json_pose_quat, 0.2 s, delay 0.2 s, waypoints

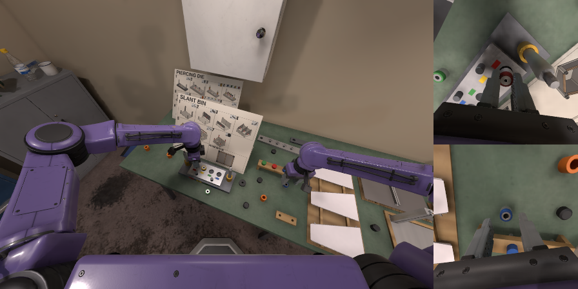R 399 -324 59, 0 0 -100, 4 100 0, 44. L 490 99 64, -1 0 -100, 99 13 -1, 22. Base. Head 0 52. Camera 126 0 672, 62 0 -79, 0 -100 0
{"right": {"position": [0.399, -0.324, 0.059], "rotation": [0.001, 0.021, 1.000, 0.000], "gripper": 0.044}, "left": {"position": [0.490, 0.099, 0.064], "rotation": [0.003, -0.658, -0.753, 0.001], "gripper": 0.022}, "base": [0.000, 0.000, 0.000], "head": [0.001, 0.906]}

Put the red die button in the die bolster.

{"right": {"position": [0.398, -0.324, 0.059], "rotation": [0.002, 0.021, 1.000, 0.001]}, "left": {"position": [0.490, 0.099, 0.048], "rotation": [0.003, -0.653, -0.757, -0.002], "gripper": 0.000}, "base": [0.000, 0.000, 0.001]}
